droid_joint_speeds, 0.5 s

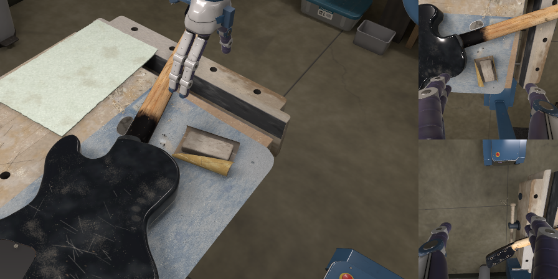R joints 135 0 59 0 -75 -90, 660 -225 215, 0 0 -100, 0 100 0, 126, tips 0 -75 146, 12 74 147, -12 74 147. L joints 135 0 60 0 -74 90, 660 225 215, 0 0 -100, 0 -100 0, 126, tips 0 75 145, 12 -74 147, -12 -74 147. Torso joints 742. Camera 324 786 739, 32 -59 -74, -82 -56 9

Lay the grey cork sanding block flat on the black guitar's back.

[-0.01, 0.00, -0.02, 0.00, -0.01, 0.00, 0.00, 0.000, 0.000, 0.000, 0.000, 0.000, 0.000, 0.000, 0.000, 0.000, 0.01, 0.00, 0.10, 0.00, 0.08, -0.26, 0.00, 0.000, 0.000, 0.000, 0.000, 0.000, 0.000, 0.000, 0.000, 0.000, 0.000]
